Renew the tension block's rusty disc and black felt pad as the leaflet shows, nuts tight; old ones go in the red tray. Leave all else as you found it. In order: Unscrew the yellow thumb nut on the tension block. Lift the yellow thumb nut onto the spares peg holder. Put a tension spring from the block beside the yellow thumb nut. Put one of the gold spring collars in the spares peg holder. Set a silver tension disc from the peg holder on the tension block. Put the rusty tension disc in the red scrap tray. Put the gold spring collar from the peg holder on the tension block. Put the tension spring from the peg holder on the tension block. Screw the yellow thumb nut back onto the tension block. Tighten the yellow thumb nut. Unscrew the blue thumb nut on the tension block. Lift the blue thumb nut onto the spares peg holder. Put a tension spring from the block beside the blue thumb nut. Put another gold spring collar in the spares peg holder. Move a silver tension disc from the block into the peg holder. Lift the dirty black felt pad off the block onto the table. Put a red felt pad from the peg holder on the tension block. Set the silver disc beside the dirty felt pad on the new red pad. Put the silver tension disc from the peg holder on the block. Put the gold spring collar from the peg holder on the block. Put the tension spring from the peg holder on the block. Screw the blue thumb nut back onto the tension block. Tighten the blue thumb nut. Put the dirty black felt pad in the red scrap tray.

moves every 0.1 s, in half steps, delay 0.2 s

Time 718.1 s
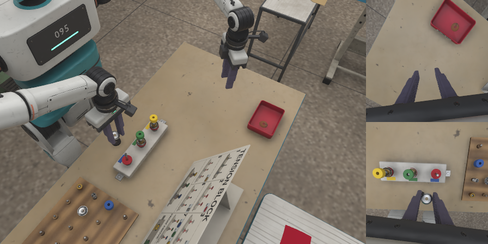C556 R452707373500600500443500418031e404611324 L545700432501600501521501402044e507626497

R512500484500468498500
R512500484500468500500
R514502483500468500500
R514500483500468500500
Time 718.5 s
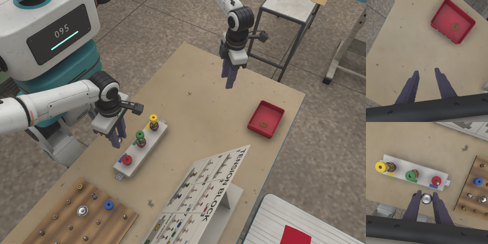C556 R455706370500600500466500406031e403613322 L545700432501600501521500402044e507626496

R512498482500468500500
R512500484500468500500
R511502486500470500500
R511500486498474500500
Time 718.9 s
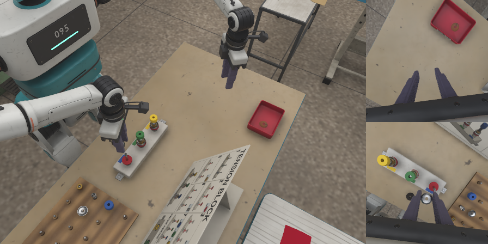C556 R458706366500600500490500400031e403616321 L545700432501600501521501402044e507626496

R511498488498476500500
R510500490500478500500
R510502492500480500500
R506510493500486500500
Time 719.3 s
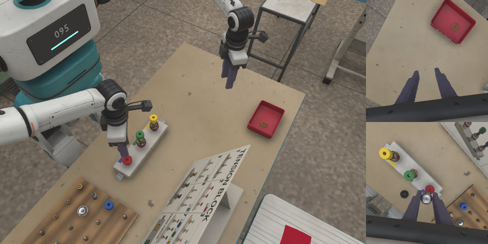C556 R461706363500600499511499401031e403617320 L545700432501600501521501402044e507626496

R503516495500490500500
R501516496
R500514500
R500510500
